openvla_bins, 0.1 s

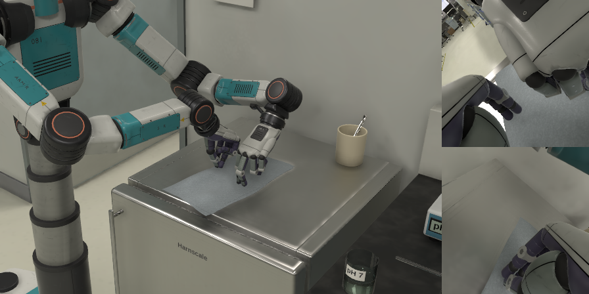R -7 41 1557, -2 90 44, 67 -32 67, 0, tips 16 45 122, 24 49 119, 6 48 123, -8 29 66, -17 31 58. L 75 72 1489, -1 89 45, 67 -33 66, 52, tips 15 -14 122, 23 -81 123, 6 -81 123, -9 -32 78, -18 -32 70. Camera 758, 1 -89 -45

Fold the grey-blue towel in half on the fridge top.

128 128 127 128 128 128 9 128 122 129 128 133 130 129 134 129 128 128 128 128 128 128 128 129 128 128 128 128 142 128 128 128 128 128 128 128 128 128 128 128 128 128 128 128
